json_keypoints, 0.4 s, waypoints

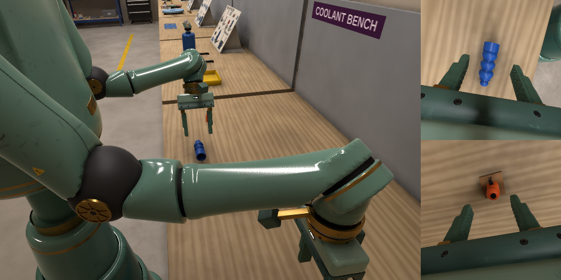R 477 -334 966, 0 0 -100, 9 100 0, 60. L 387 193 946, -3 -40 -91, -100 7 0, 66. Base. Camera 272 -537 1388, 17 82 -54, 97 -23 -3
{"right": {"points": [477.3, -333.9, 1085.7, 473.5, -373.6, 965.7, 480.4, -294.3, 965.7]}, "left": {"points": [390.5, 241.1, 1055.3, 343.9, 195.6, 945.7, 429.6, 189.7, 945.3]}, "base": [0.0, 0.0, 0.000]}

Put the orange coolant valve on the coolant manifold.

{"right": {"points": [474.5, -330.6, 1037.5, 472.1, -370.4, 917.6, 477.3, -291.0, 917.5]}, "left": {"points": [388.0, 234.1, 1016.1, 342.7, 188.1, 906.1, 428.5, 183.1, 906.5]}, "base": [0.1, 0.0, 0.000]}
